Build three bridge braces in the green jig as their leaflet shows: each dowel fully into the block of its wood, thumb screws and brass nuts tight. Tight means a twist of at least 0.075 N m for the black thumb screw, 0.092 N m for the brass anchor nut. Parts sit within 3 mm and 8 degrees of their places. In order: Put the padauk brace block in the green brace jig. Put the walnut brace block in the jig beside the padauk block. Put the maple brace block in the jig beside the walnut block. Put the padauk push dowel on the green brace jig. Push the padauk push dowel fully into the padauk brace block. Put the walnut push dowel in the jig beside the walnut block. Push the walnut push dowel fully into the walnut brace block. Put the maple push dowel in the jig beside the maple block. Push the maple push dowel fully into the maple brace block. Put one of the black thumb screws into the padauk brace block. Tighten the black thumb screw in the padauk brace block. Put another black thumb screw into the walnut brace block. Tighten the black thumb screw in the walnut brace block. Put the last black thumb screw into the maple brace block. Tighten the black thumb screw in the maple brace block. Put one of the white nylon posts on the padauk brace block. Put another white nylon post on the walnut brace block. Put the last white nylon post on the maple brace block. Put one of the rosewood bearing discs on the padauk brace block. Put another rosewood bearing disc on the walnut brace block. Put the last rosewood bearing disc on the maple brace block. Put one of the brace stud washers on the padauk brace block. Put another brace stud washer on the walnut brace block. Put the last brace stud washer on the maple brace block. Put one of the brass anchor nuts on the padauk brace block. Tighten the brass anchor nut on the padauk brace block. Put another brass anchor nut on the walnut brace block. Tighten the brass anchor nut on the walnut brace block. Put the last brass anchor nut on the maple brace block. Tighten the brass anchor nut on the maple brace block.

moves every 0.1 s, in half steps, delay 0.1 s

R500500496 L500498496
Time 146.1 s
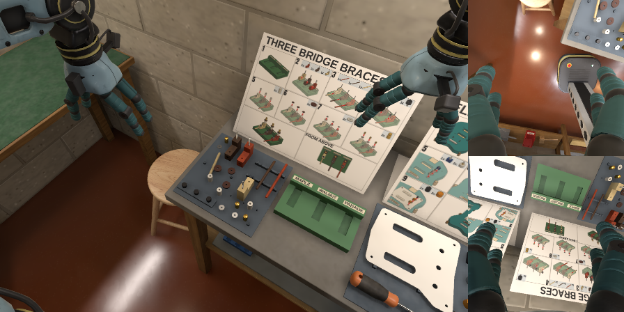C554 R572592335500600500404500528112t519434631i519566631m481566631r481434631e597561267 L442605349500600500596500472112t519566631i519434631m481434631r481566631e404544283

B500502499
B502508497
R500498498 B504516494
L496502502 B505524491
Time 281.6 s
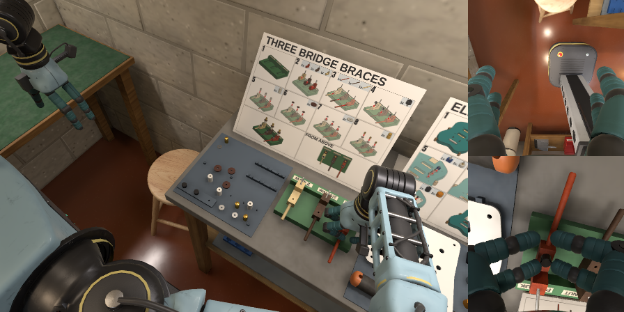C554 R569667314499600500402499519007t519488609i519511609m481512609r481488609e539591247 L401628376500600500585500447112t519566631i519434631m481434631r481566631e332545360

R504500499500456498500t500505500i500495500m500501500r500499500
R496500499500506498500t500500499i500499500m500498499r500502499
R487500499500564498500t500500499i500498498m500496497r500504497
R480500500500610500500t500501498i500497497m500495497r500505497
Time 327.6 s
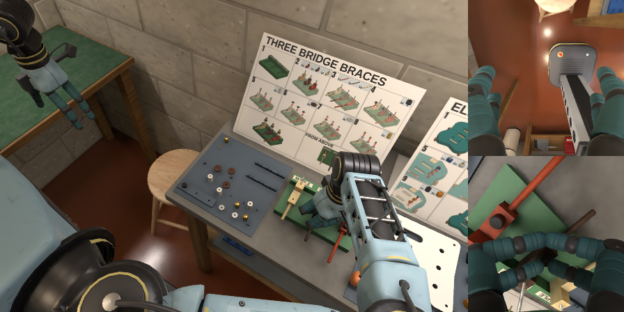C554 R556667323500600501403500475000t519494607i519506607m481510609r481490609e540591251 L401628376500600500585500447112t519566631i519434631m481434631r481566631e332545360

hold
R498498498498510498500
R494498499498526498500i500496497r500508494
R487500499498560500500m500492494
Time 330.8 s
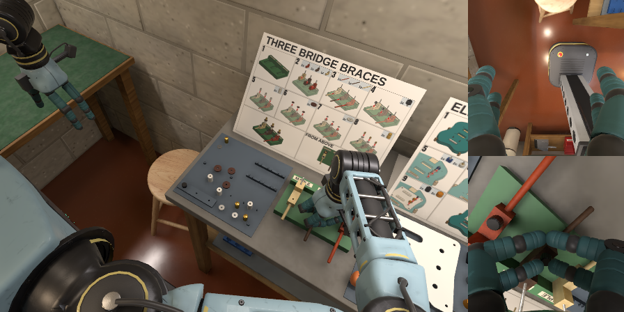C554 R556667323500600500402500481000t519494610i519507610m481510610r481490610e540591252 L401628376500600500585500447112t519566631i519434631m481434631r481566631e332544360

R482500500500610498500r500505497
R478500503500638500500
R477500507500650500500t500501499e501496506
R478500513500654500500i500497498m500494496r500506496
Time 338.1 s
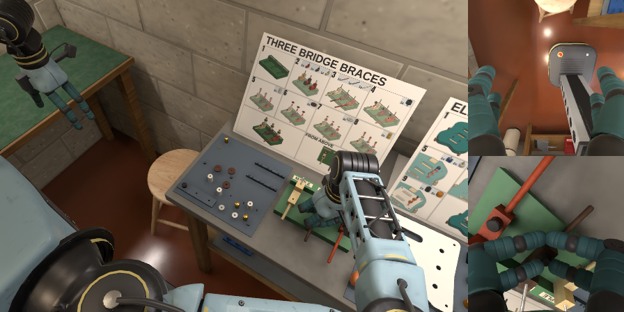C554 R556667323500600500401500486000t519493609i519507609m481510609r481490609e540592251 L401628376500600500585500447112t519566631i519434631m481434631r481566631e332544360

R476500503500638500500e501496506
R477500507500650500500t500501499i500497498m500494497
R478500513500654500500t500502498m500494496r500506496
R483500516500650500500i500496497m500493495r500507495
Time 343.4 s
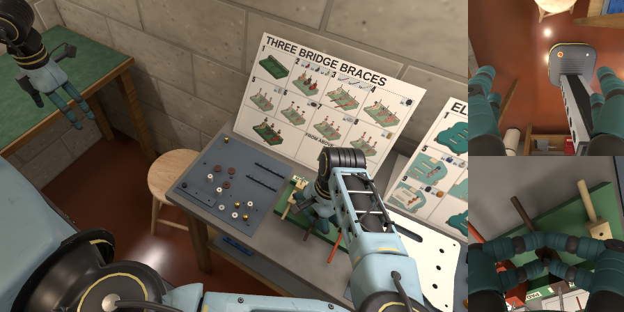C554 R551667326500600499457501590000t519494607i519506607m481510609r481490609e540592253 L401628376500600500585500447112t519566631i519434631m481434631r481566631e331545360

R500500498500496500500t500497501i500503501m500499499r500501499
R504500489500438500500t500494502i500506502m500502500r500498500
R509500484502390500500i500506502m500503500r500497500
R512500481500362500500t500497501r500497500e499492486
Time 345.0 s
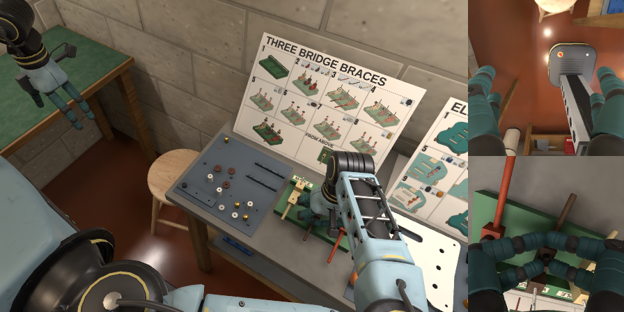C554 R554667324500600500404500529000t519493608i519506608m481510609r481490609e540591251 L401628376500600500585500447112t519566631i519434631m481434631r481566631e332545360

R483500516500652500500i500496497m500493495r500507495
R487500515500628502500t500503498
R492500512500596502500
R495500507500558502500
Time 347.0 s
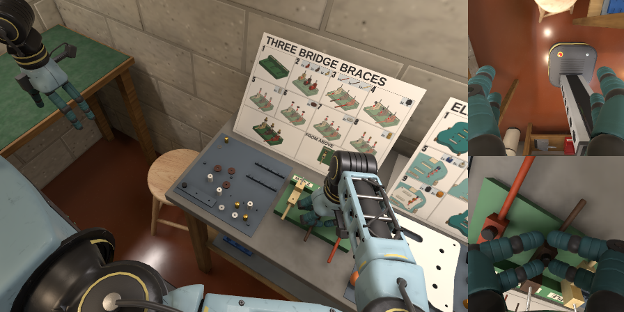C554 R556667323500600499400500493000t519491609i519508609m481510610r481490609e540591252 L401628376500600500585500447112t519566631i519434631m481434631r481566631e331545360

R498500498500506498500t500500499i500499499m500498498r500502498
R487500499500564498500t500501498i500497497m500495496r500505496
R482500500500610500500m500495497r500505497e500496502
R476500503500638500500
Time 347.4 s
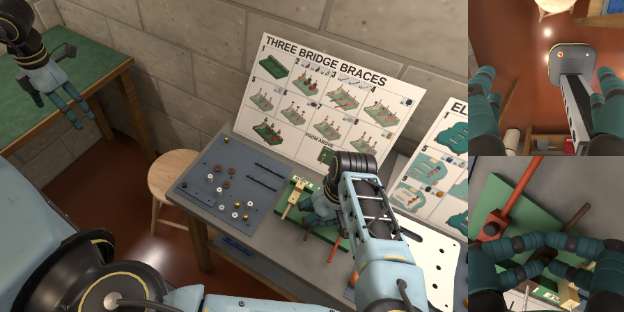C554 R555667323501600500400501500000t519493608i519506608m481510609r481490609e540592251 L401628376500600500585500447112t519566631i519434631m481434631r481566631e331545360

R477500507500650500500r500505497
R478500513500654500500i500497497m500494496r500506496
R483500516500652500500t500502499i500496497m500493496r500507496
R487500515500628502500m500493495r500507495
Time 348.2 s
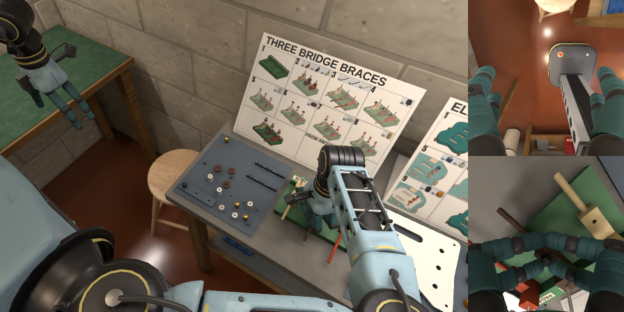C554 R551667327500600499475501597000t519493607i519506607m481510609r481490609e540593254 L401628376500600500585500447112t519566631i519434631m481434631r481566631e332544360

R508500482502390500500t500495502m500503500r500497500
R512498481500362500500t500497501
R517498482500350500500
R520498488500346500500
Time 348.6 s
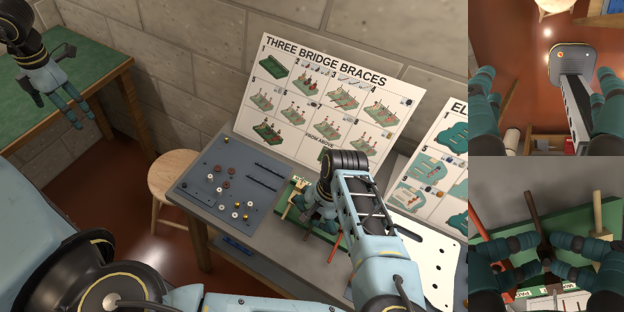C554 R552667324500600500425500566008t519488609i519512609m481512609r481487609e540591252 L401628376500600500585500447112t519566631i519434631m481434631r481566631e331545360

R521500491500350500500t500505500i500495500m500495500r500505500
R518498496500374500500
R512498497500406500500t500505500i500495500m500495500r500505500e501494506
R506500499500456498500t500505500i500495500m500501500r500499500
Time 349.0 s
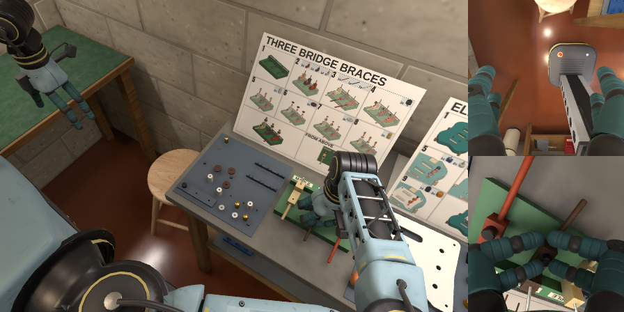C554 R556667323500600500400500493000t519492609i519508609m481510609r481490609e540592251 L401628376500600500585500447112t519566631i519434631m481434631r481566631e331545360

R498500498500504498500t500501499i500499499m500497498r500503498
R489502498500562498500t500501498i500498497m500496497r500505497
R482500500500608500500
R476500503500638500500
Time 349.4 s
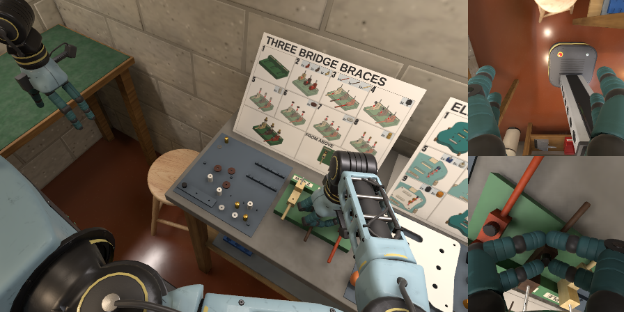C554 R555667323500600500400500500000t519493609i519507608m481510609r481490609e540591252 L401628376500600500585500447112t519566631i519434631m481434631r481566631e332545360

R475500507500652500500t500501499i500497498m500495497r500505497
R478500513500656500500t500501499i500497498m500494496r500506496e501502516
R483500516500652500500t500502499e502500518
R487500515500626500500t500502498i500496497m500493495r500507495
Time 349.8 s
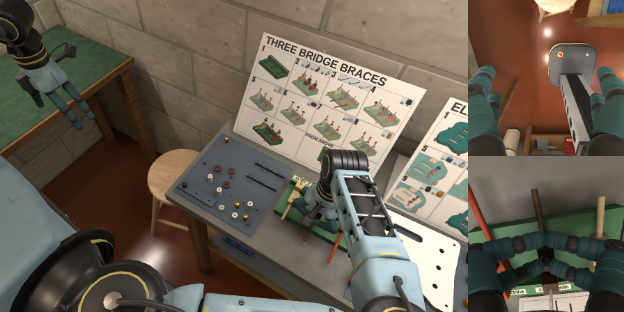C554 R552667325500600499433501574000t519493608i519506608m481510609r481490609e540592252 L401628376500600500585500447112t519566631i519434631m481434631r481566631e332545360

R492500512500596502500
R495500507500558502500t500502498
hold
hold
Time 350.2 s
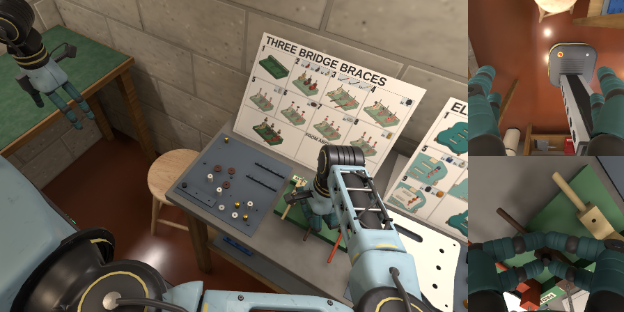C554 R551667327500600499479501598000t519494607i519506607m481510609r481490609e540592254 L401628376500600500585500447112t519566631i519434631m481434631r481566631e332545360

hold
hold
hold
R499500496500486500500t500501499i500497498m500494496r500506496
R501500494500466500500t500498500i500501499m500497497r500503497
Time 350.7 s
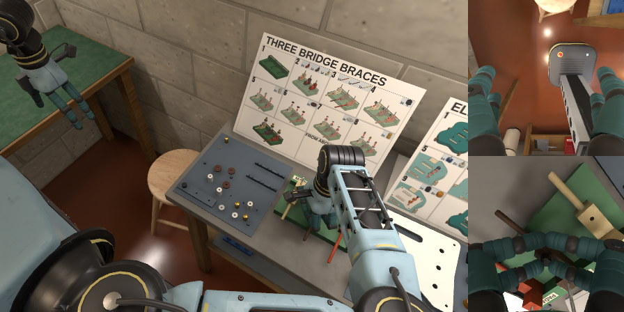C554 R551667327499600499481500598000t519494607i519506607m481510609r481490609e540592254 L401628376500600500585500447112t519566631i519434631m481434631r481566631e332545360

R503500487500426500500t500495501i500505501m500501499r500499499
R508500482502388500500t500494502i500507502m500503500r500497500
R512500481502362500500i500505502
R517498482500350500500t500498501e499492488
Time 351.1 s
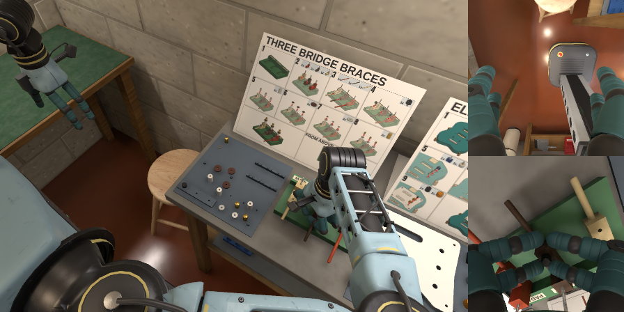C554 R551668326500600499449500586004t519489608i519509608m481511608r481489609e540592253 L401628376500600500585500447112t519566631i519434631m481434631r481566631e332545360

R520498488500344500500e500494498
R521498491500348498500t500505500i500495500m500495500r500505500e500496502
R520498496500372498500m500495500e501498504
R514500497500406500500t500505500i500495500m500495500r500505500e501498504
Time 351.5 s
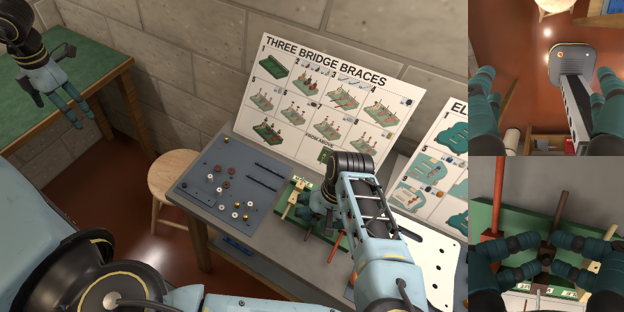C554 R554667323500600500402500518007t519488609i519511609m481512609r481488609e540591251 L401628376500600500585500447112t519566631i519434631m481434631r481566631e332544360

R506500499500458500500t500505500i500495500m500501500r500500499
R498500498500506500500t500501499i500499499m500497498r500503498
R487500499500564498500t500501497i500498497m500496496r500505496
R482500500500608498500t500500498
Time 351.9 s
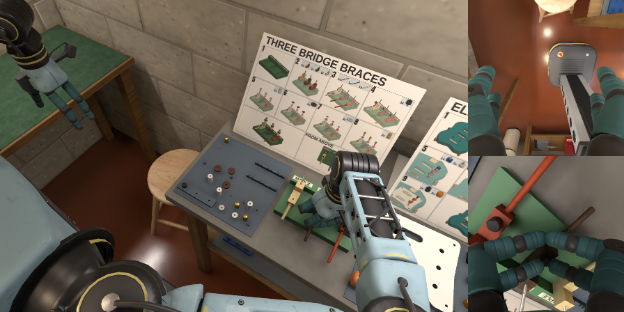C554 R556667323500600500401500483000t519494610i519507610m481510609r481490609e540591252 L401628376500600500585500447112t519566631i519434631m481434631r481566631e332545360

R476500503500638500500
R477500509500650500500t500501499i500498498m500495497
R478500513500654500500t500502499i500497498m500494497r500506497e501502516
R481500516500650500500m500493496r500506496e502500518
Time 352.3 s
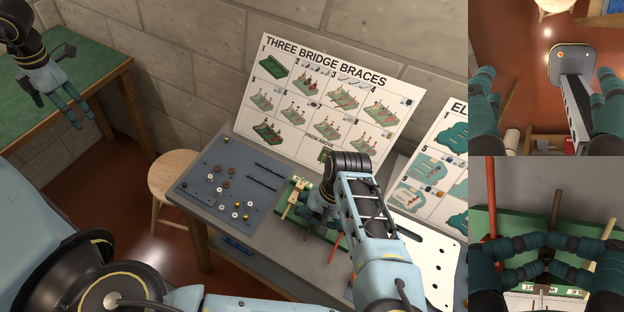C554 R553668324500600500413501549000t519493608i519506607m481510609r481490609e540592251 L401628376500600500585500447112t519566631i519434631m481434631r481566631e332545360

R487500515500628500500t500502498i500496497r500507495e501498516
R492500512500594502500m500493495
R497500505500544502500t500500499i500499498m500495496r500505496
R500500498500494502500t500497501i500503501m500499499r500501499
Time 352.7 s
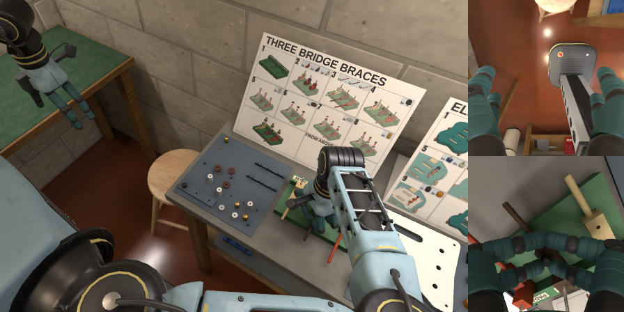C554 R551667327500600499469501595000t519494607i519506607m481510609r481490609e540592254 L401628376500600500585500447112t519566631i519434631m481434631r481566631e332545360

R504500489500436500500t500494502i500506502m500502500r500498500
R508500482500392500500i500506502m500503500r500497500
R512500481500362500500r500497500
R517498482500350500500
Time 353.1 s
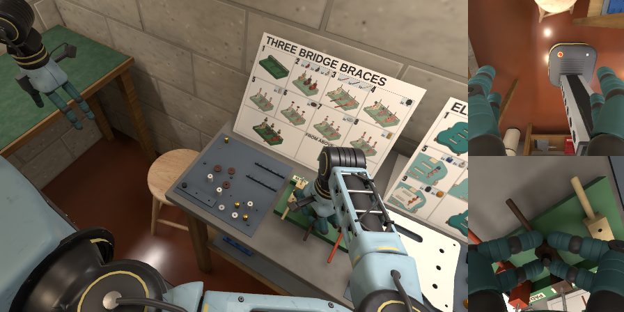C554 R551668326500600499449501586005t519489609i519510608m481511609r481489609e540592253 L401628376500600500585500447112t519566631i519434631m481434631r481566631e332544360

R520498488502346500500
R521498491502350500500t500505500i500495500m500495500r500505500e502492500
R518498496500372500500i500495500m500495500r500505500e501494504
R514498499500406500500t500505500m500495500r500505500e501494506
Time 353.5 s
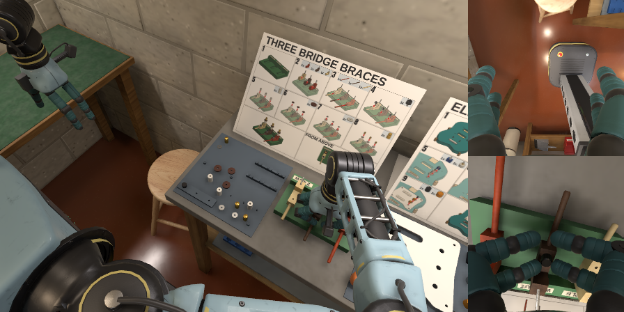C554 R554668323500600500402500518007t519488609i519511609m481512609r481488609e540592251 L401628376500600500585500447112t519566631i519434631m481434631r481566631e332545360

R506498499500456498500t500505500i500495500m500501500r500499500
R498500498500506498500t500501499i500499499m500498498r500502498
R487500499500564500500t500501498i500497498m500495497r500505497
R482500500500610500500i500498497
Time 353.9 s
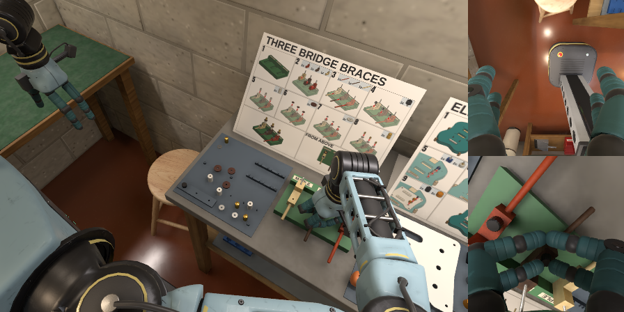C554 R556667323500600500401500483000t519494609i519507609m481510609r481490609e540591252 L401628376500600500585500447112t519566631i519434631m481434631r481566631e331545360

R476500503500638500500m500495497r500505497
R477500507500650500500i500497497r500505496
R478500513500654500500t500502499m500494496r500506496
R483500516500650500500t500502498i500496497m500493495r500507495e502500518
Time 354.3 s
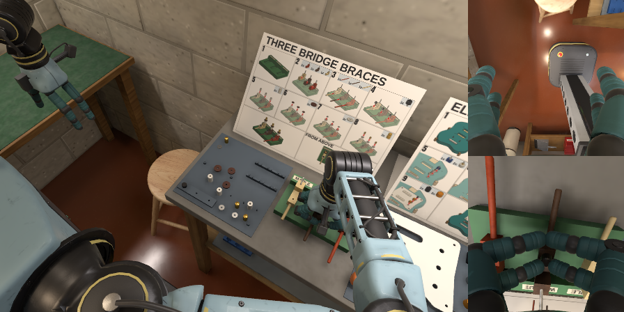C554 R553667324500600500413500549000t519493608i519506607m481510609r481490609e540592251 L401628376500600500585500447112t519566631i519434631m481434631r481566631e332545360

R487500515500626500500
R490500512500596502500t500502498
R495500507500558502500
hold
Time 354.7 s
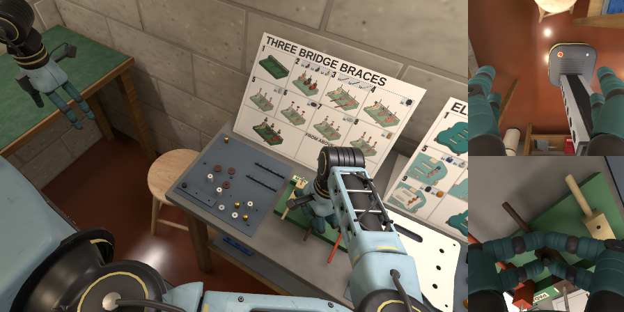C554 R551667326500600499469501595000t519494607i519506607m481510609r481490609e540592254 L401628376500600500585500447112t519566631i519434631m481434631r481566631e332545360

hold
R498500498500504500500
hold
hold
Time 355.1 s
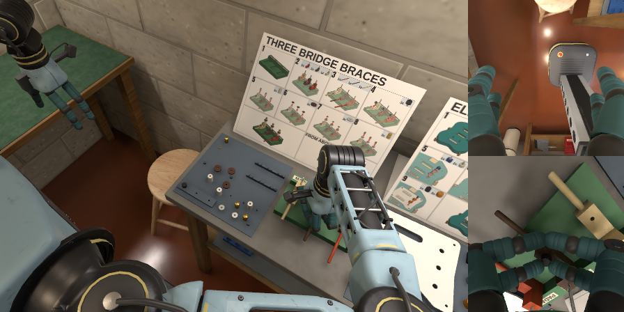C554 R551667327500600500481500598000t519494607i519506607m481510609r481490609e540592254 L401628376500600500585500447112t519566631i519434631m481434631r481566631e332545360

hold
R499500496500484500500t500501499i500497498r500506495
R501500494500464500500t500498500i500501500m500497497r500503497
R503500487500424500500t500495501i500505501m500501499r500499499
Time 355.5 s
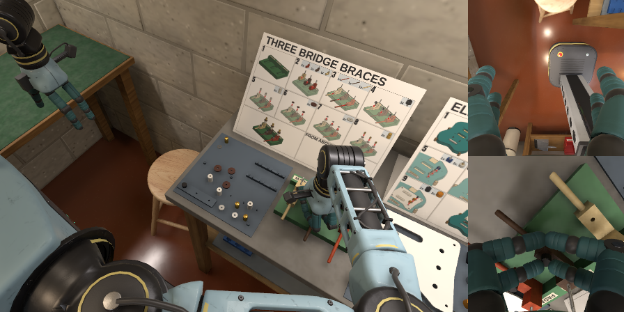C554 R551667327500600499477501597000t519493607i519506607m481510609r481490609e540592254 L401628376500600500585500447112t519566631i519434631m481434631r481566631e332545360

R509500484500388500500t500495502i500507502m500503500r500497500
R512500481500362500500
R517500482500350500500t500498501e499492488
R520498488500346500500
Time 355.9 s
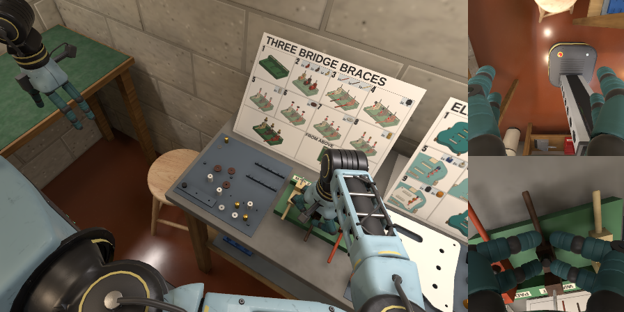C554 R552668324500600499425500566007t519488609i519512609m481512609r481488609e540592252 L401628376500600500585500447112t519566631i519434631m481434631r481566631e332545360

R521498491500350500500t500505500i500495500m500495500r500505500
R520498496500374500500i500495500m500495500
R514498497500406500500t500505500i500495500m500495500r500505500
R506500499500456500500t500505500i500495500m500501500r500499500
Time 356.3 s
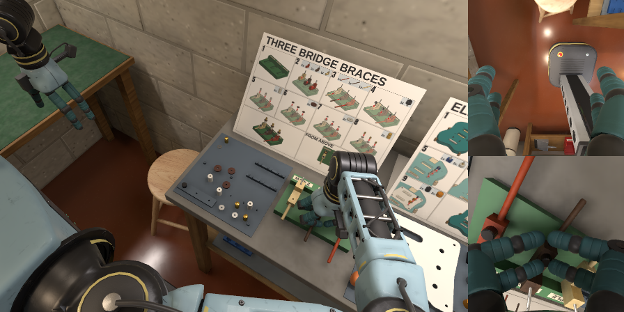C554 R556668323500600500400500493000t519492609i519509609m481510609r481490610e540591251 L401628376500600500585500447112t519566631i519434631m481434631r481566631e331545360

R498500498500506498500t500501499i500499499m500498498r500502498
R487500499500562498500t500501498i500498498m500496497r500505497
R480500500500608500500i500498497m500495497r500505497
R476500503500638500500e500496502
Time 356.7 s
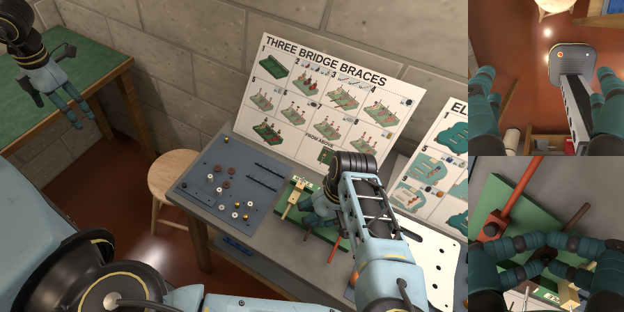C554 R555668323500600499400500500000t519494609i519507608m481510609r481490609e540592251 L401628376500600500585500447112t519566631i519434631m481434631r481566631e332545360

R477500507500650500500t500502499i500497498
R478500513500654500500i500497498m500494496r500506496
R483500516500652500500t500502498i500496498
R487500515500628500500t500502498i500496497m500493495r500507495
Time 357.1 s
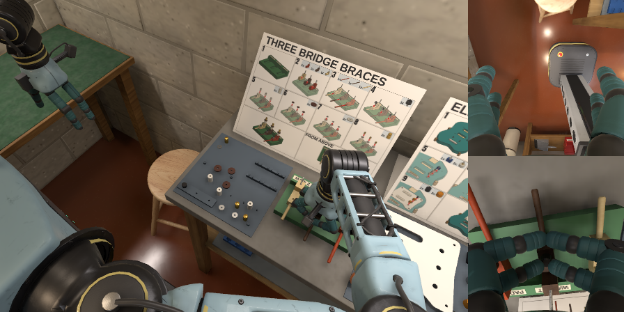C554 R552668325500600499433501574000t519494608i519507608m481510609r481490609e540591252 L401628376500600500585500447112t519566631i519434631m481434631r481566631e332545360

R492500512500594500500
R497500505500544500500t500500499i500498498m500495496r500505496
R500500498500494500500t500496501i500503501m500499499r500501499
R504500489502436502500t500494501i500506502m500502500r500498500
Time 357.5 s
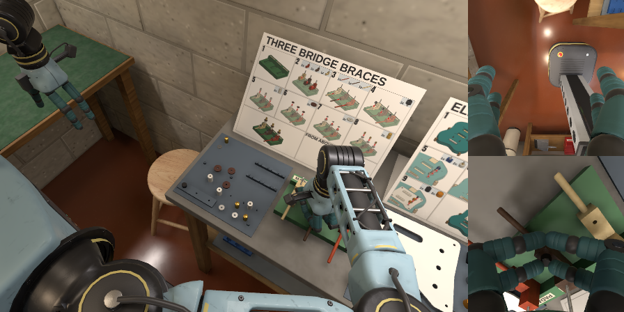C554 R551668327500600499475501597000t519493608i519506607m481510609r481490609e540592254 L401628376500600500585500447112t519566631i519434631m481434631r481566631e332545360

R509500484502392502500i500506502m500503500r500497500e500492490
R512500481500362500500
R517498482500350500500
R519498486500346500500i500501500
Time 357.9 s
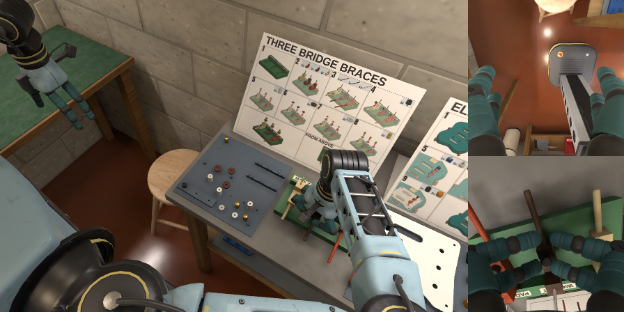C554 R552668324500600500425500567008t519488609i519512609m481513609r481488609e540592252 L401628376500600500585500447112t519566631i519434631m481434631r481566631e332544360

R521498491500350500500t500505500i500495500m500495500r500505500
R518500496500372500500m500495500
R512500497500406498500t500505500i500495500m500495500r500505500
R506498499500456498500t500505500i500495500m500501500r500500499
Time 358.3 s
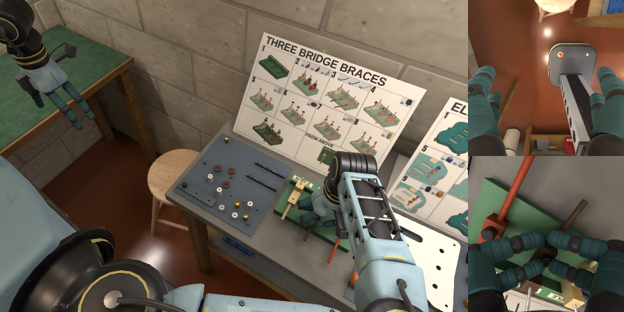C554 R556668323500600500400500493000t519492609i519508609m481510609r481490610e540592251 L401628376500600500585500447112t519566631i519434631m481434631r481566631e332544360

R498500498500506498500t500500499i500499498m500498498r500503498
R489500498500562500500t500501499i500497497m500496497r500505497e500498502
R482500500500608500500t500500498e500498502
R476500503500638500500m500495497r500505497e501496506
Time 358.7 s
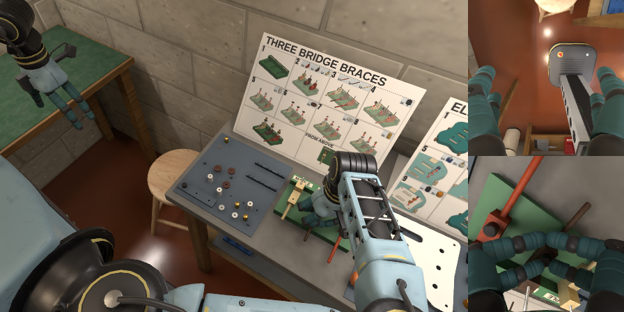C554 R555668323500600500400500500000t519493608i519507608m481510609r481490609e540592251 L401628376500600500585500447112t519566631i519434631m481434631r481566631e332544360

R475500509500650500500t500501499i500497498
R478500513500656500500t500502499i500497497m500494496r500506496
R481500516500652500500i500496497m500493496
R487500515500628500500t500502498i500496497m500493495r500507495
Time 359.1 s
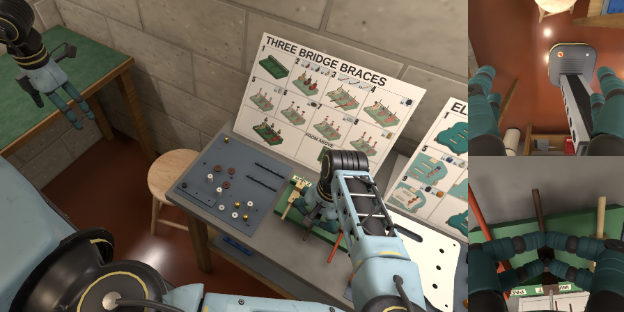C554 R552668325500600500433501574000t519494608i519506608m481510609r481490609e540591252 L401628376500600500585500447112t519566631i519434631m481434631r481566631e332544360

R492500512500596500500
R495500507500558502500
Rt500502499
hold
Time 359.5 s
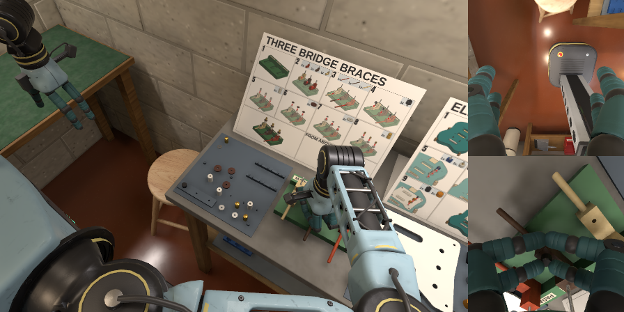C554 R551668327500600499479501598000t519494607i519506607m481510609r481490609e540592254 L401628376500600500585500447112t519566631i519434631m481434631r481566631e332544360

hold
hold
hold
R499500496500486500500t500501499i500497498r500506496
R501500494500466500500t500498500i500501499m500497497r500503497
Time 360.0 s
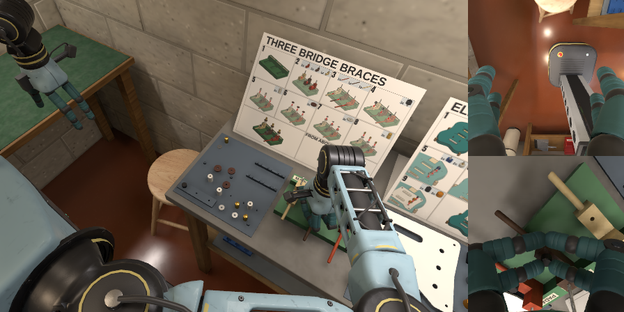C554 R551668327499600499481500598000t519494607i519506607m481510609r481490609e540592254 L401628376500600500585500447112t519566631i519434631m481434631r481566631e332544360

R503500487500424500500t500495501i500505501m500501499r500499499e501490494
R508500482500388500500t500494502i500507502m500502500r500497500
R512498481502362500500m500503501
R517498482500350500500t500498501i500503501m500502501
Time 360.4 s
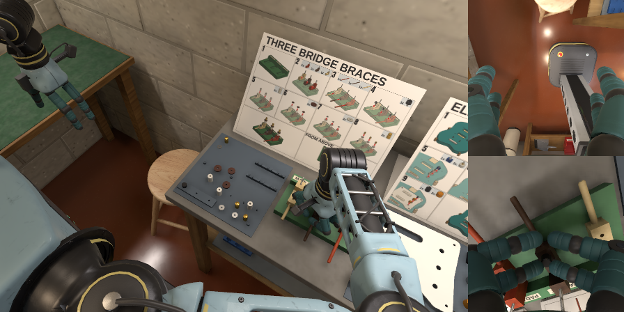C554 R551668325500600499441500581006t519488609i519511608m481511608r481489609e540592253 L401628376500600500585500447112t519566631i519434631m481434631r481566631e332545360

R520498488500346500500
R521498491500348500500t500505500i500495500m500495500r500505500
R520498496500372500500r500505500
R514500497500406498500t500505500i500495500m500495500r500505500
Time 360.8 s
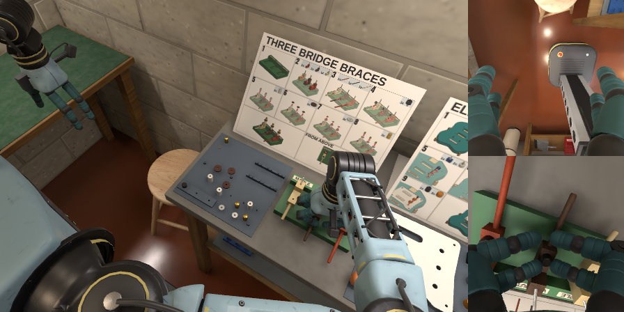C554 R555668323500600500400500508004t519490609i519510609m481511609r481490609e540592251 L401628376500600500585500447112t519566631i519434631m481434631r481566631e332545360

R506500499500456498500t500505500i500495500m500500499r500500499
R498502498500506498500t500501499i500499499m500497498r500503498
R487502499500564500500t500501498i500498497m500495496r500505496e501496504
R480500500500610500500i500498497m500495497r500505497e501496504
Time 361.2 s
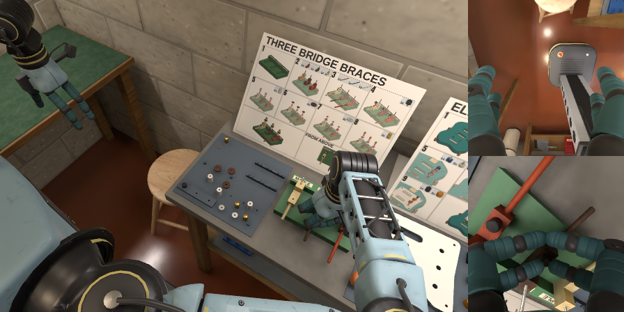C554 R556668323500600499401500486000t519493609i519507609m481510609r481490609e540592252 L401628376500600500585500447112t519566631i519434631m481434631r481566631e332545360

R476500503500638500500t500501498i500497497e501496504
R477500509500650500500m500494496r500506496
R478500513500656500500t500502499i500497498
R483500516500652500500t500502498i500496497m500493495r500507495
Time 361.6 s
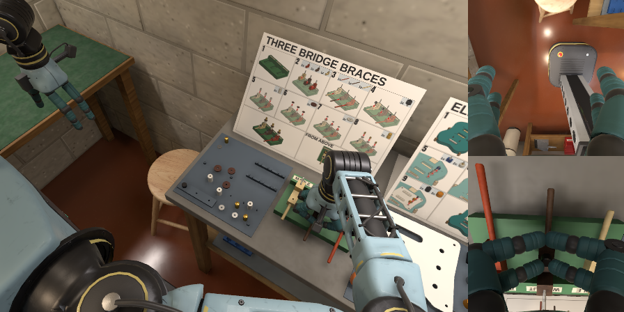C554 R552668324500600499419501558000t519493608i519506607m481510609r481490609e540591252 L401628376500600500585500447112t519566631i519434631m481434631r481566631e332545360

R487500515500628500500m500492495
R492500512500596500500
R495500507500558500500t500502499
hold
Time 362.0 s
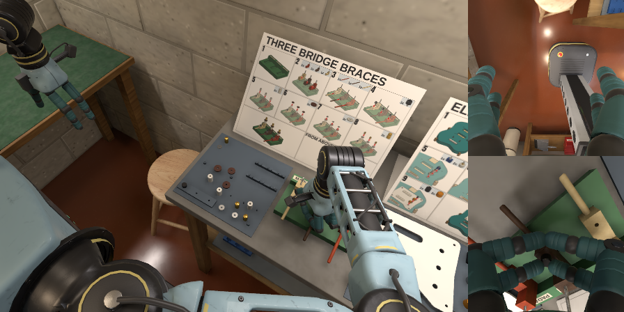C554 R551668327500600499474501597000t519494607i519506607m481510609r481490609e540592254 L401628376500600500585500447112t519566631i519434631m481434631r481566631e332545360

hold
hold
hold
hold
R499500496502490500500t500501499i500497498m500493495
